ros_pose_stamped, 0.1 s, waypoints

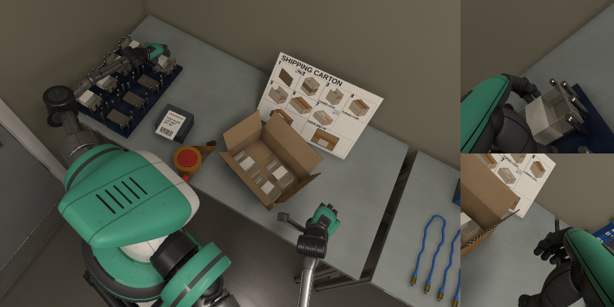R 431 -333 1059, 14 2 -99, 99 8 14, 62, tips 15 8 125, 21 86 125, 4 86 126, -13 86 122, -27 88 109. L 577 577 875, 20 5 -98, -95 -24 -21, 75, tips 15 -2 125, 24 -92 125, 6 -92 126, -10 -40 66, -21 -39 59. Base. Camera -2 -267 2122, 35 24 -91, 69 -72 8
right_pose: {position: {x: 0.4310, y: -0.3328, z: 1.0591}, orientation: {x: 0.675, y: 0.735, z: 0.053, w: 0.047}}
right_gripper: {position: 0.0624}
right_thumb: {thumb_x: 0.0148, thumb_y: 0.0081, thumb_z: 0.1247}
right_index: {index_x: 0.0211, index_y: 0.0855, index_z: 0.1253}
right_middle: {middle_x: 0.0045, middle_y: 0.0856, middle_z: 0.1257}
right_ring: {ring_x: -0.0125, ring_y: 0.0861, ring_z: 0.1217}
right_little: {little_x: -0.0272, little_y: 0.0885, little_z: 0.1094}
left_pose: {position: {x: 0.5767, y: 0.5770, z: 0.8746}, orientation: {x: -0.786, y: 0.609, z: -0.065, w: 0.084}}
left_gripper: {position: 0.0751}
left_thumb: {thumb_x: 0.0150, thumb_y: -0.0015, thumb_z: 0.1245}
left_index: {index_x: 0.0241, index_y: -0.0918, index_z: 0.1255}
left_middle: {middle_x: 0.0062, middle_y: -0.0915, middle_z: 0.1257}
left_ring: {ring_x: -0.0097, ring_y: -0.0402, ring_z: 0.0656}
left_little: {little_x: -0.0214, little_y: -0.0393, little_z: 0.0592}
base: {forward: 0.0000, left: 0.0000, turn_left: 0.000}

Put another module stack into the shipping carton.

right_pose: {position: {x: 0.4315, y: -0.3323, z: 1.0593}, orientation: {x: 0.672, y: 0.738, z: 0.049, w: 0.045}}
right_gripper: {position: 0.0625}
right_thumb: {thumb_x: 0.0149, thumb_y: 0.0081, thumb_z: 0.1247}
right_index: {index_x: 0.0211, index_y: 0.0854, index_z: 0.1254}
right_middle: {middle_x: 0.0042, middle_y: 0.0849, middle_z: 0.1257}
right_ring: {ring_x: -0.0123, ring_y: 0.0858, ring_z: 0.1212}
right_little: {little_x: -0.0274, little_y: 0.0879, little_z: 0.1095}
left_pose: {position: {x: 0.5757, y: 0.5769, z: 0.8747}, orientation: {x: -0.786, y: 0.609, z: -0.065, w: 0.084}}
left_gripper: {position: 0.0638}
left_thumb: {thumb_x: 0.0151, thumb_y: -0.0071, thumb_z: 0.1245}
left_index: {index_x: 0.0241, index_y: -0.0842, index_z: 0.1254}
left_middle: {middle_x: 0.0062, middle_y: -0.0846, middle_z: 0.1258}
left_ring: {ring_x: -0.0097, ring_y: -0.0402, ring_z: 0.0655}
left_little: {little_x: -0.0214, little_y: -0.0390, little_z: 0.0592}
base: {forward: 0.0001, left: -0.0001, turn_left: 0.000}
